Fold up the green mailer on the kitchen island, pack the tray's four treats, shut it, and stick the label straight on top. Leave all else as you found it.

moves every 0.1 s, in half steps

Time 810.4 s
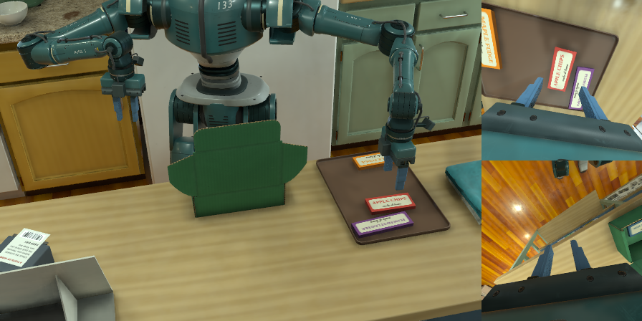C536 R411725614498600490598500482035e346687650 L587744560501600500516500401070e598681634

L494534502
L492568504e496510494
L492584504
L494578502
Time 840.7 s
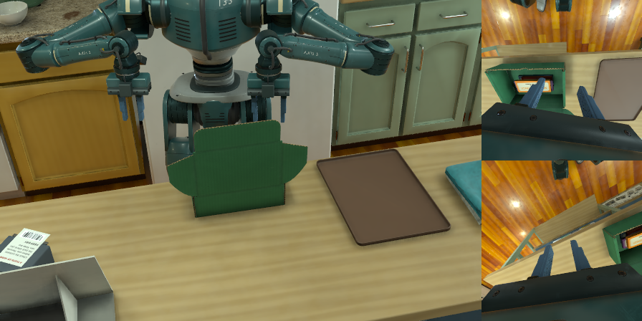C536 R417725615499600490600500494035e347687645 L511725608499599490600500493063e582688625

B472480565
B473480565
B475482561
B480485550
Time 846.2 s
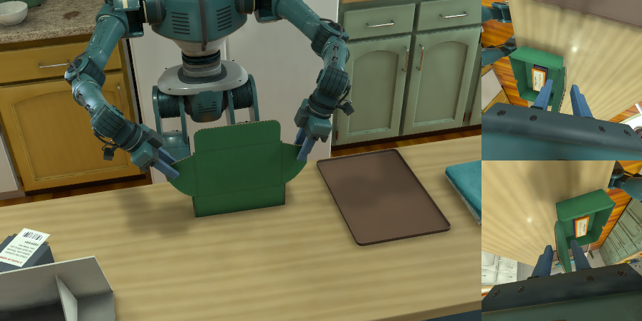C536 R450724552560578517484492598035e389689612 L526724565466594502516508402035e553682638

R500500500500500500494 L500500500500500500494
hold
R500500500500500500494 L500500500500500500494
R500500500500500500494
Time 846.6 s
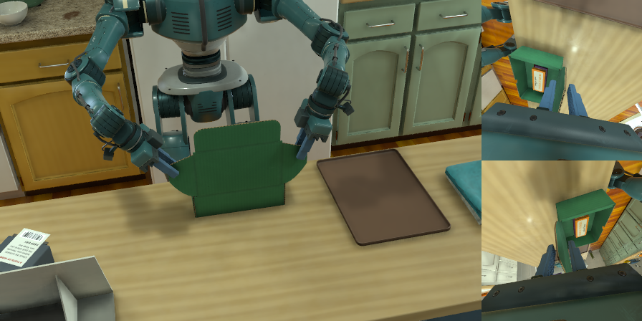C536 R450724552560578517484492598023e389689612 L526724565466594502516508402023e553682638

R500500500500500500494 L500500500500500500494
R500500500500500500494
R500500500500500500494 L500500500500500500494
R500500500500500500494
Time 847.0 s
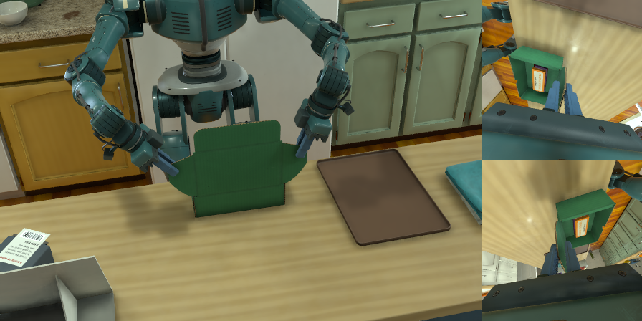C536 R450724552560578517484492598011e389689612 L526724565466594502516508402011e553682638

R500500500500500500495 L500500500500500500497
R500500500500500500497
R500500500500500500497 L500500500500500500497
hold
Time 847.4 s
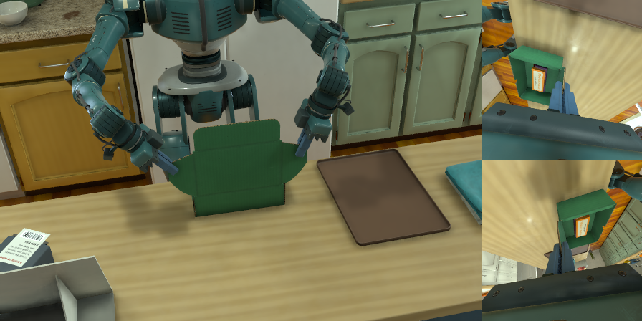C536 R450724552560578516484492598003e389689612 L526724565466594502516508402003e553682638

R500500502500500500497
hold
L500500500500500500497
R500500500500500500504
hold
L500500500500500500504
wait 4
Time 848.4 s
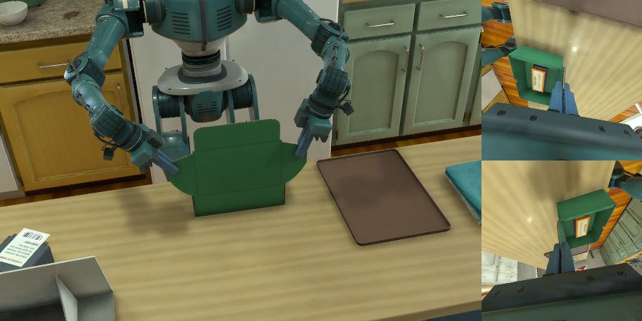C536 R450724552560578516484492598002e388689612 L526724565466594502516508402002e553682638

R500498504500514502500 L500500506500486500500
R500498508500528502500 L498500512500472498500
R499498516498542504500 L495500518500458496500
R501498520498552504500 L491500520500448496500
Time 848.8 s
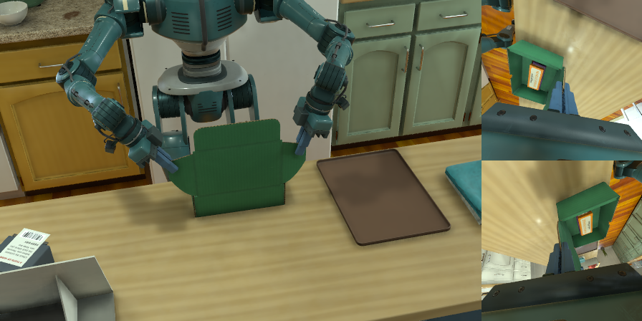C536 R450724554561579504503493600002e380693616 L526724567468595495534507406002e559685642

R503498524498558504500 L487500524498442496500
R505498528498562504500 L485500525498438496500
R509498530496566504500 L483500523496434496500
R513500533496566502500 L481502521496434496500e523506523
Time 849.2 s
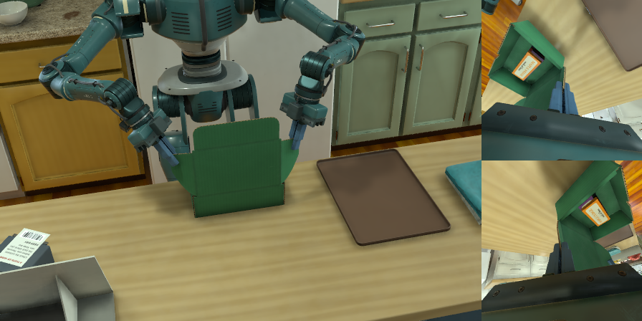C536 R451724560554580474547497588002e367695623 L523724571476595480572503431002e568689649

R517500531494564502500 L481502519494434498500
R521500527494564500500 L479504517492434498500
R523504523492564498500 L479506515490434500500
R523506521490564496500 L477506515490436500500
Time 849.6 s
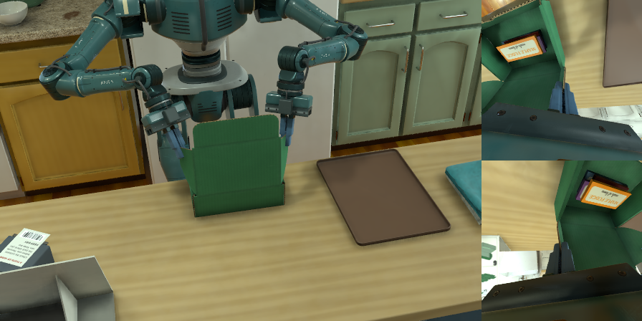C536 R455724565534577447583501555002e368698623 L518724575492593465596499474002e569691651

R521506521492560496500 L477506513490440502500
R521506519490556494500 L477506513488444502500
R519506519488548494500 L481506513486452503500
R515508521484538491500 L483508515482460503500
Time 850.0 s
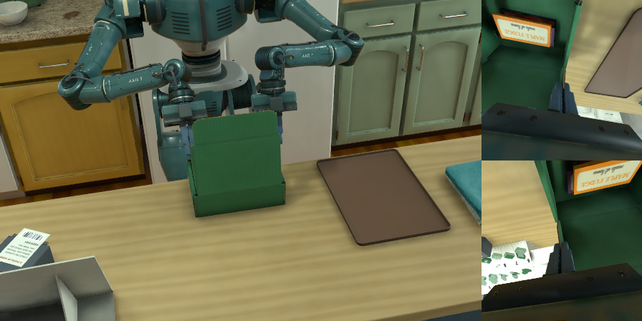C536 R459725570512571431599500517002e381704620 L514725578507590456599500515002e566694649

R507512524478524493500e520522505 L487514520476474501500
R501516526472514493500e500522512 L491518524470486499500
R497520526468506493500 L495522528466494497500e521522529
R497524528466502495500 L499524528464498495500
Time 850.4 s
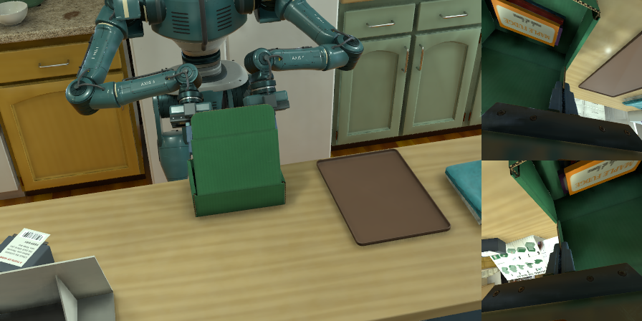C536 R460729575506555417600496505002e382710623 L511728583514579440596504527002e568699653

R495526526464498497500 L499526526464502493500
R495528524464496497500 L499526522464504493500
R493528520466496499500 L499526518466504491500
R495528518468494499500 L499526514468506491500
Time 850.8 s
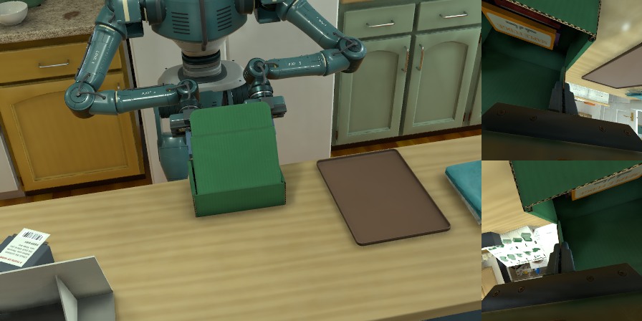C536 R459734580510531405599495508002e378716628 L511734588516559421597505524002e571705661

R495526516472494499500e489514518 L500524512472506491500
R496522512476496499500e496510512 L500520510476504493500
R496516508484496501500 L502514506484502493500
R498512504488496502500 L502510502490502496500
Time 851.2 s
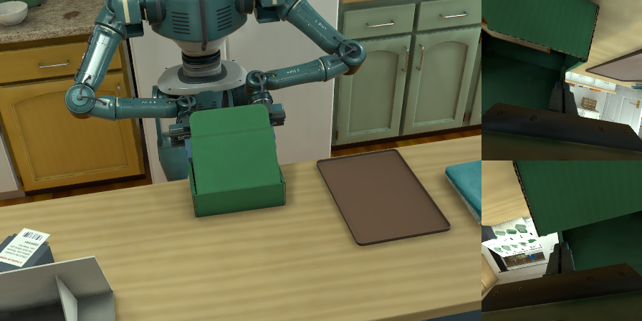C536 R458739582513514402599496513002e376719631 L511738590516545412598503520002e572710666

L502504500494502498500
R500504502
L500500500
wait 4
L500498498
hold
hold
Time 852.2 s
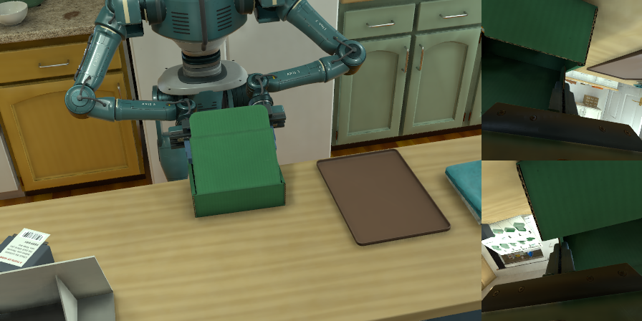C536 R457740582514510402599497514002e376719632 L511739590515541410598503518002e573710667

L500500498500498500540
L500500500500498500540
L500500500500500498540
L498500500500500500533
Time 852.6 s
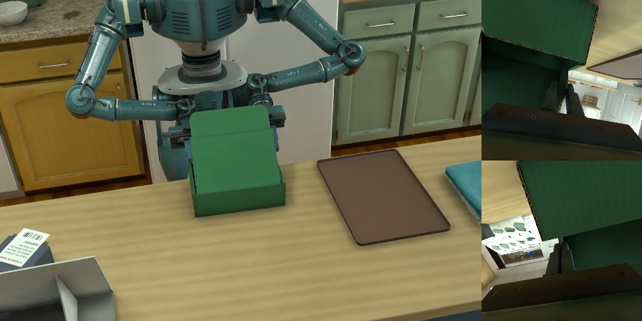C536 R457740582514510401599497514002e376719632 L511738590516541410598502519021e572710666

L500500500500500500500
hold
hold
hold
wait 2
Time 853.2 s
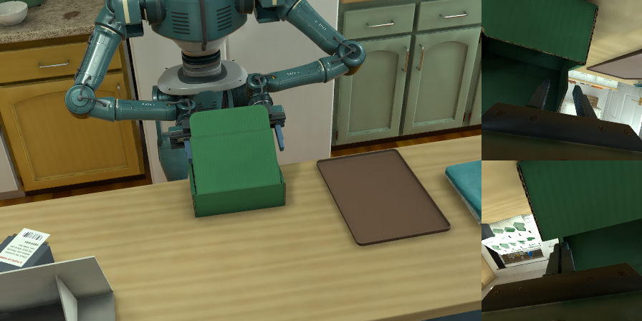C536 R457740582514510401599497514002e376719632 L511738590516541410598502518045e572710666

L497492518502500500500
L492480548e506496504
L500468560514500503500e518482507
L522458551534500505500e532458507
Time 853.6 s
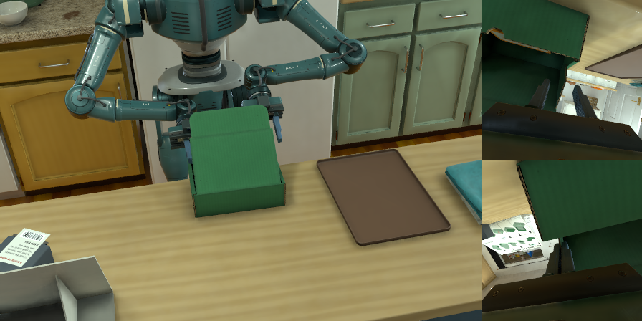C536 R457740583514510401599497514002e376719632 L510736597516543411598502518045e574709667

L539456536548502506500e540438508
L545460524556502506500e538430503
L544460514556502506500
L542456510556502508500
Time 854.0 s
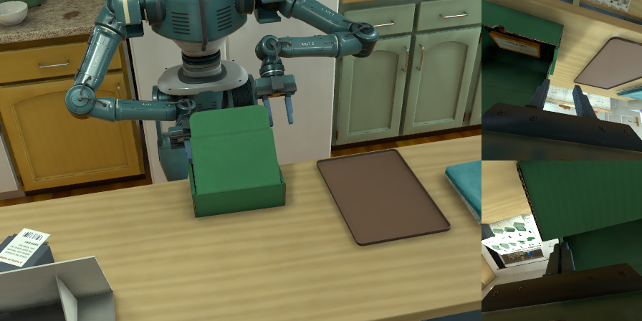C536 R457740583514510401599497514002e376719632 L518727604512572431598500518045e582695668

L532450497556502508500
L513442478556502508500
L483436463554502508500e451456418
L454438454550500508500e430438403
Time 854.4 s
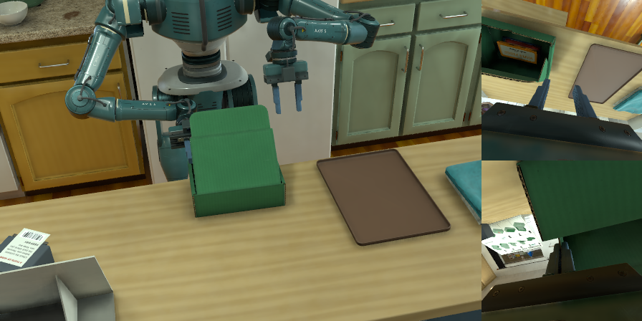C536 R457740583514510401599497514002e376719632 L522714600505595470599500516045e578685658

L424448457540500506500e423414409
L397472470522500503500e421422423
L385496480510498502500e416462435
L385510484506498502500e412492443
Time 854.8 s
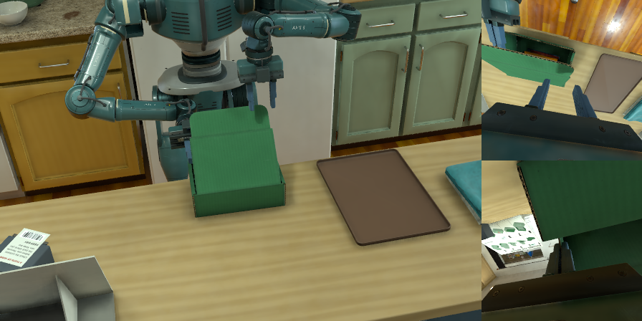C536 R457740583514510401599498514002e376719632 L505707593502599489599499516045e560671641

L396512486e418498457
L416508491502500500500
L446510502
L475522517
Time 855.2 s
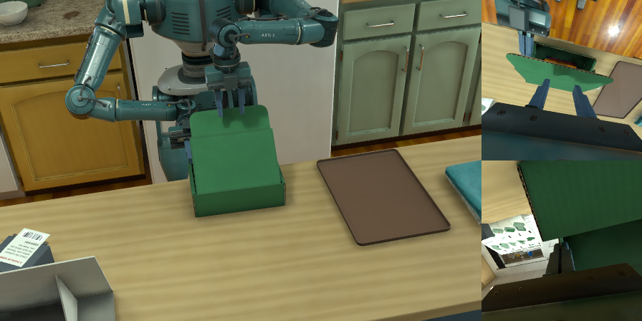C536 R457740583514510401599498514002e376719632 L484709591502600492599499516045e546671633

L493530526
L497528524
L497530522
L497534520496500500500
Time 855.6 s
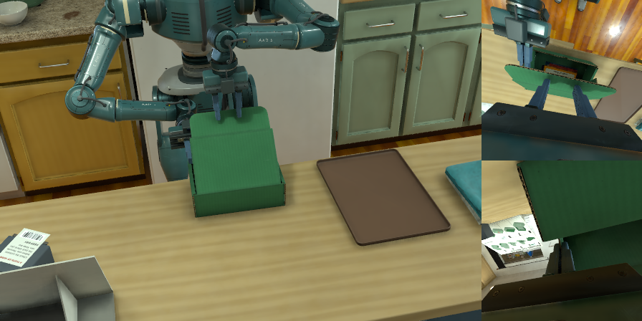C536 R457740583514510401599498514002e376719632 L483715595502600492599499516045e548675634

L497538516490500500500
L500542510480500497500
L500540504476502497500
L500534498476502497500
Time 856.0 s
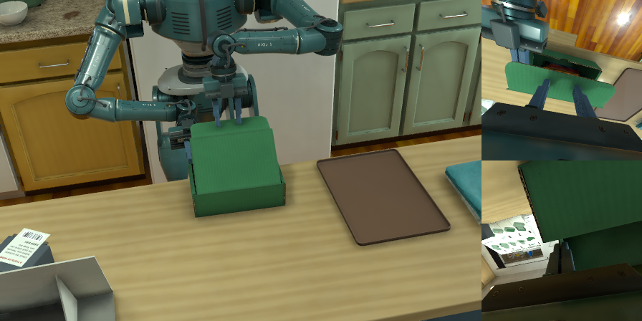C536 R457740583514509401599498514002e376720632 L482722598504598478599500516045e550679636

L500530494476500495500
L500528492476500495500
L500524490480500497500
L502520490488500498500
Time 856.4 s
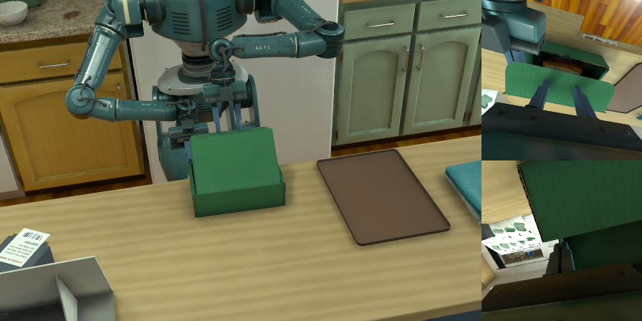C536 R457740583514510401599497514002e376719632 L482727597506592461599500516045e552681637

L502498488502500498500e498490498
L499462486518500501500e488468492
L501444462528500503500e478466487
L509454428532500505500e469478485
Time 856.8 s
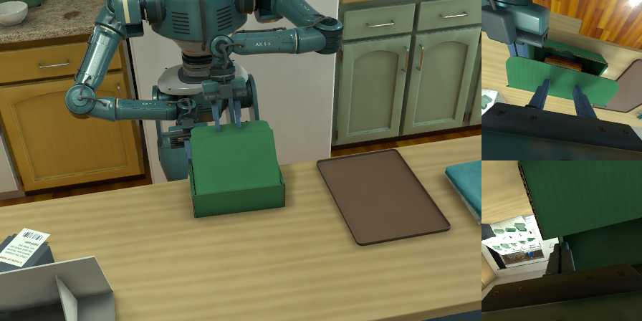C536 R457740582513511401599498513002e376719632 L482721593505595471599499516045e550677635

L516484407530500505500e459486482
L516516401520500505500
L514548406510500502500
L513576418504500500500
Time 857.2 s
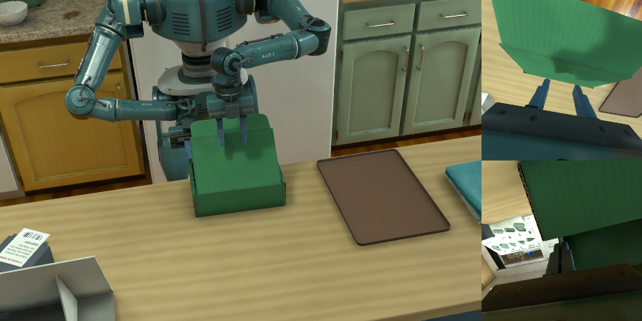C536 R458740583514510402599498514002e376720632 L485722575502599486599500516045e540677631

L510580448
L506560488
L502534510
L502516510
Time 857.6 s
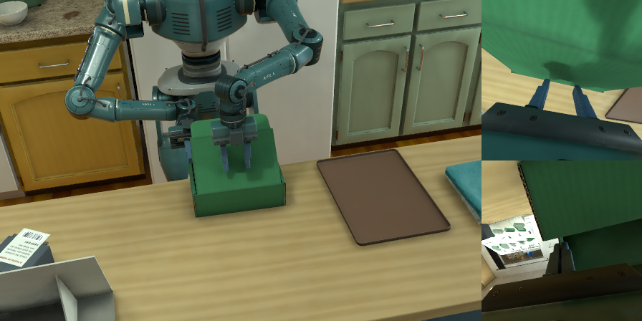C536 R458740583514510402599498514002e376720632 L487736567502599488599500516045e536683631

hold
hold
hold
R500500500500500498540
R500500500500500500540
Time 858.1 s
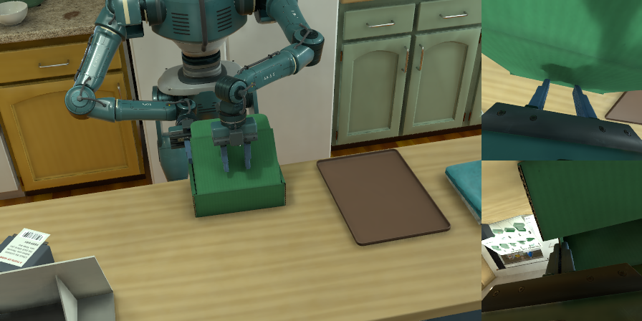C536 R458740583514510402599498514002e376720632 L487737568502599487599500516045e537683631

R500500500500500500539
hold
hold
hold
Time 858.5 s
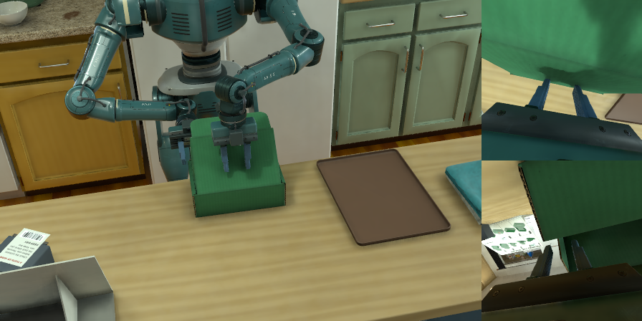C536 R457740583514510402599497514042e376720632 L487737568502599487599500516045e537683631

hold
hold
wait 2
Re502486490
Re509470474
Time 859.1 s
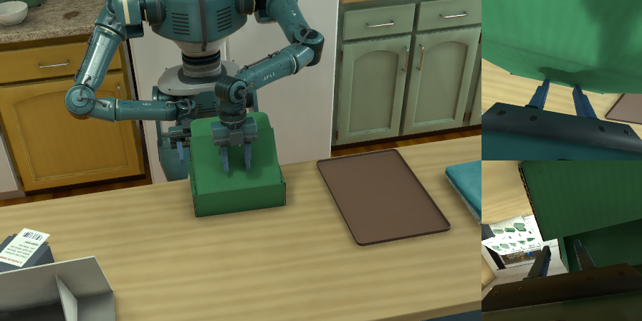C536 R457740583514510402599497514045e376719631 L487737568502599487599500516045e537683631

Re513460464
Re517458463
Re519456463
Re521456465
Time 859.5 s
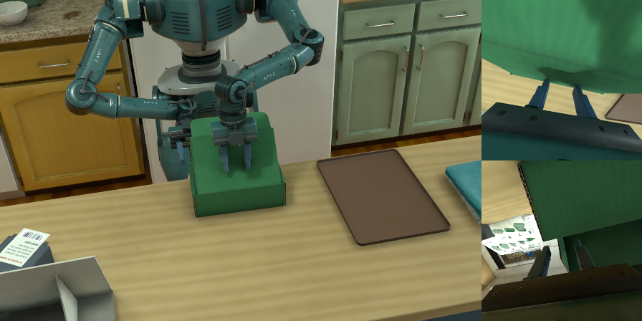C536 R457740583514510402599497514045e380710623 L487737568502599487599500516045e537683631

R497498522e517472479
R492496556e508498496
R497490584508500500500e508514504
R510480594520500503500e518518503
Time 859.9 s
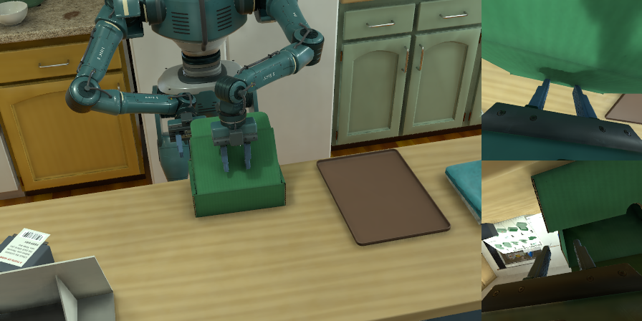C536 R456739593514512402599497514045e382708621 L487737568502599487599500516045e537683631

R525468579534500505500e530512497
R538462554546498508500e538502491
R541464534546498508500e541496488
R533472523536498507500
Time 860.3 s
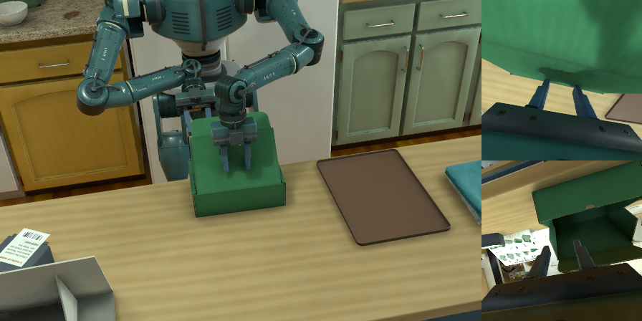C536 R462732605514538408599498514045e390708620 L487737568502599487599500516045e537683631

R525480519528498505500
R525482519526498503500e535470477
R531476515528498505500e550410454
R546456504532498507500e560384452
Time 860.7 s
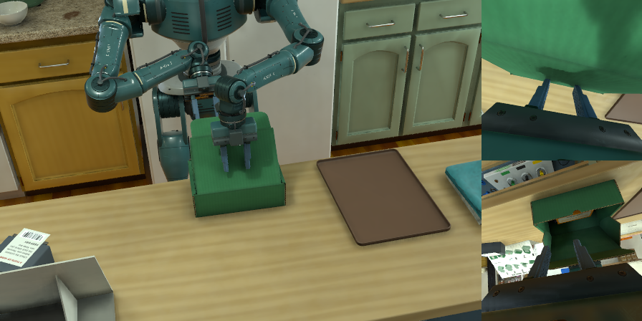C536 R469727610513559421599499516045e398700614 L487737568503599487599500516045e537683631

R558442488528500505500e557390466
R562442462512500502500e545392478
R552458444498498500500e527398487
R528496451e508442496
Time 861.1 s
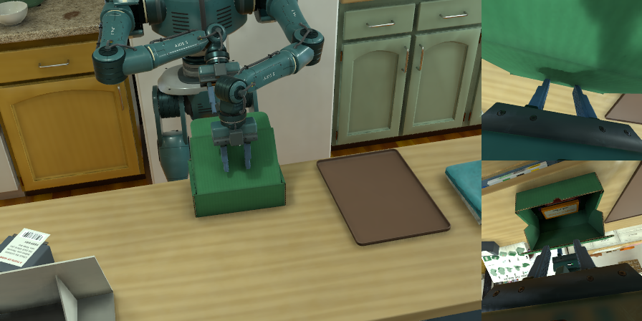C536 R480717605511568427599500516045e408677609 L487737568502599487599500516045e537683631

R509526468e496492500
R500538488e494514500 L500504504
R498544494498500500500 L500510506
R498552494494500500500
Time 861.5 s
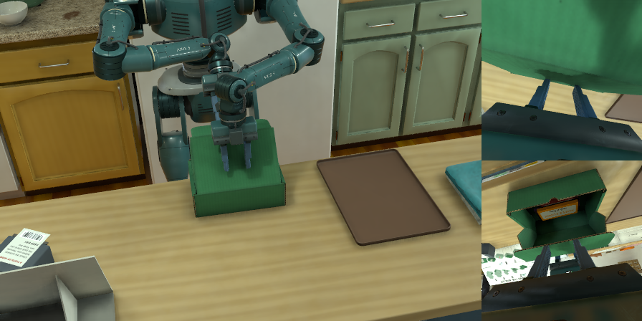C536 R483722600512567427599500516045e408677609 L487736568503599486599500516045e537683631

R498554488490500498500 L498508508
R499552484484500497500 L496510508
R501544478482500497500 L498510506
R501536474480498497500 L498512506
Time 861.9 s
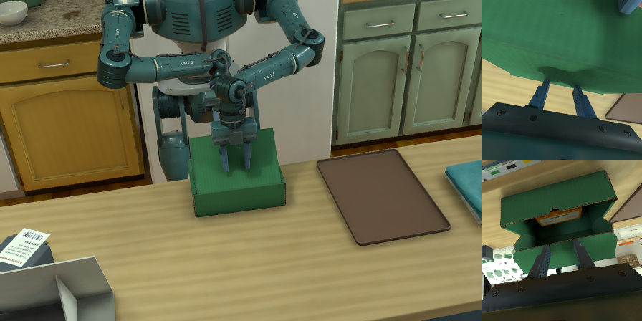C536 R483732597513560421599500516045e410683610 L487737569503599486599500516045e537683632

R501528476480498497500e506510502 L498512508
R501522480480500497500 L498512510
R501518486484500497500 L498514510
R498520492 L498516510
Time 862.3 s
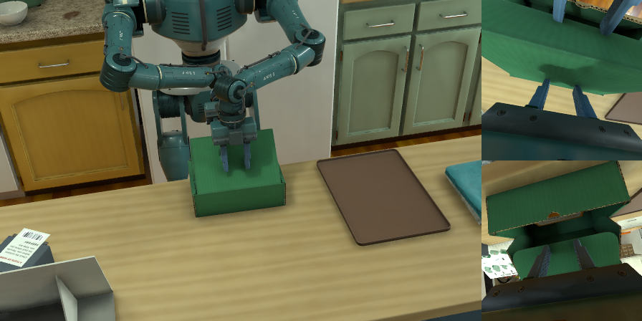C536 R483737594514548414599500516045e412686610 L487738569503599486599500516045e538684632

R496520496496500500500 L498516512
R496518498 L498516512
R496514500 L500516510
L500514508
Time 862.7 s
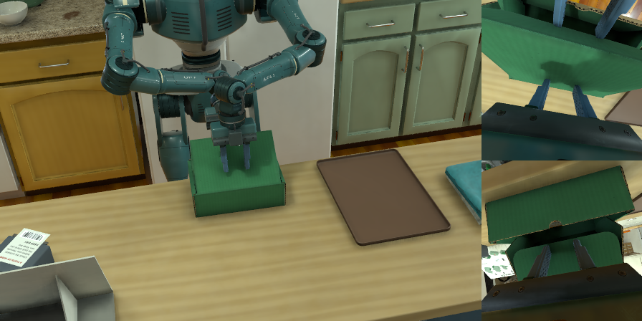C536 R483740594514547413599500516045e412688611 L487739570503599486599500516045e539684632

hold
hold
R496510502 L500516506
R496520506 L500520508
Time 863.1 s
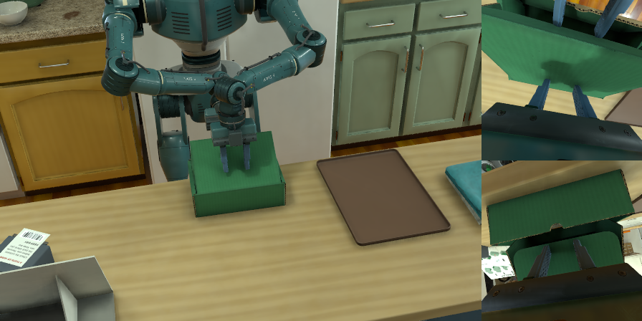C536 R483742595514547413599500516045e412689611 L487739571502599486599500516045e539685632

R498528510 L500522508
R495526518 L502522508
R488504540e506508502 L500524506
R474478549e496494498 L500524506
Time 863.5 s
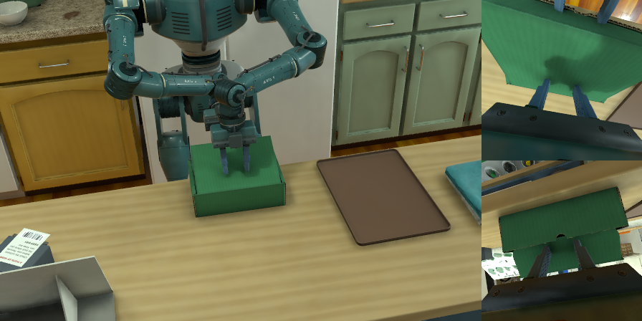C536 R481744601514547413599500516045e413692612 L486742572502599486599500516045e539686632

R440462510500498504500e450468490 L500524506
R404460458502498508500e400444488 L500524504
R385466429501498518500e376426493 L500524502
R381478425503496528500e378426507 L502522498
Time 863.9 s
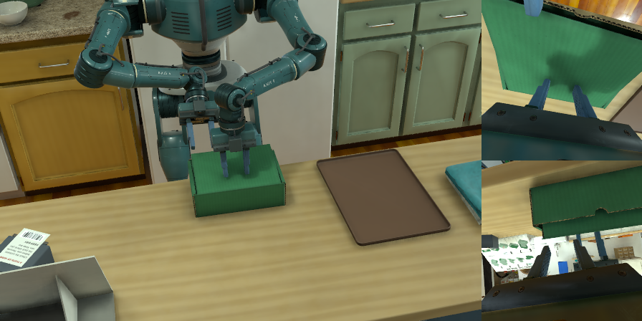C536 R464737594512548413598506517045e396681610 L486745573502599487599500516045e539688633

R381486425502492540500e391426518 L502518498
R381490425504492548500e405430526 L502516496
R381496425504492554500e413454533 L500514496
R379500425504490560500e406494542 L500512496
